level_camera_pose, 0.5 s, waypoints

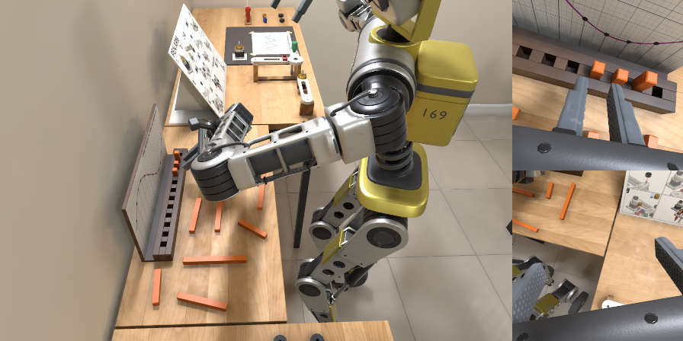R 85 392 1082, -51 82 -27, -47 -1 88, 110. L -191 690 760, -71 71 -2, -9 -6 99, 21. Base. Camera 769, 0 69 72, 100 0 0
R521598521449582473453499588110 L452673440429571498491494599021 B500500500

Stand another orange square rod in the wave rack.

L458669441429570497455457578034
